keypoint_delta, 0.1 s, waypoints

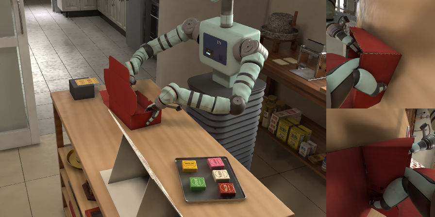R -176 858 1701, -60 74 -30, 56 12 -82, 31, tips 13 15 104, 18 59 105, 3 59 105. L -35 861 1519, -35 86 -38, 54 -14 -83, 3, tips 8 -32 103, 18 -48 103, 4 -48 102. Base. Camera 877, 2 46 89, 100 -5 0

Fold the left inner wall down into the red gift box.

R489465497526519493504511520t501514498i500496499m501498500 L501502490488504520493499513t509467481i499513494m500505498 B500500500
